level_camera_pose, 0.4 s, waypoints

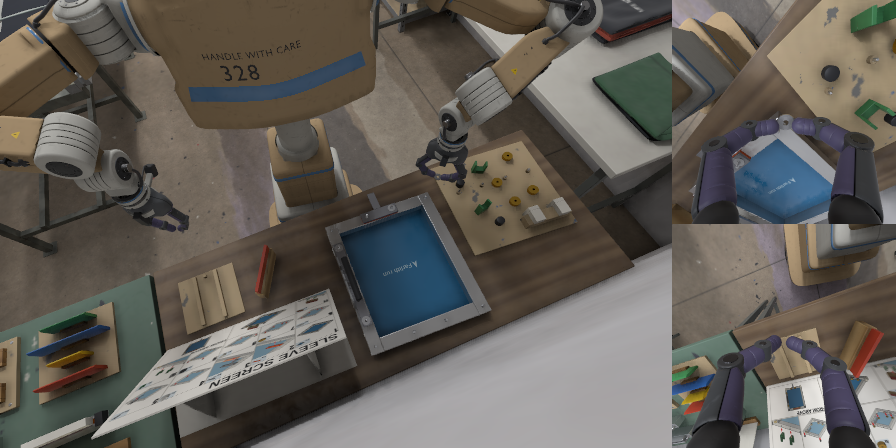R -420 674 308, 0 100 0, 100 0 0, 4, tips 0 -11 146, 0 10 146. L 214 760 470, 0 100 0, 93 0 -36, 13, tips 0 17 130, 0 -13 130. Base. Camera 836, -6 91 41, 100 7 0
R395669327500600500600500500004t500500500i500500500 L553690367500600500593500464013t500500500i500500500 B500500500

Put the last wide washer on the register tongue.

R395669327500600500600500500005 L520690351500600500596500472000t500496498i500508496
